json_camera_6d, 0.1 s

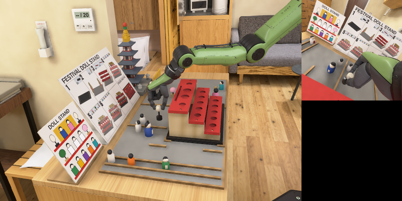R 30 24 1057, 7 94 34, -95 -4 30, 8, tips 15 30 125, 16 63 126, 6 43 68, -10 41 61. Base. Camera 592, -7 -89 -45
{"arm": {"position": [0.030, 0.024, 1.057], "rotation": [-0.293, 0.348, -0.891, -0.953, -0.037, 0.299], "gripper": 0.008, "thumb": [0.015, 0.030, 0.125], "index": [0.016, 0.063, 0.126], "middle": [0.006, 0.043, 0.068], "ring": [-0.010, 0.041, 0.061]}, "base": [0.000, 0.000, 0.000]}

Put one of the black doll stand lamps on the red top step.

{"arm": {"position": [0.025, -0.037, 1.052], "rotation": [-0.348, 0.320, -0.881, -0.937, -0.129, 0.323], "gripper": 0.000, "thumb": [0.015, 0.035, 0.124], "index": [0.015, 0.057, 0.125], "middle": [0.006, 0.043, 0.068], "ring": [-0.010, 0.041, 0.061]}, "base": [0.000, 0.000, 0.000]}
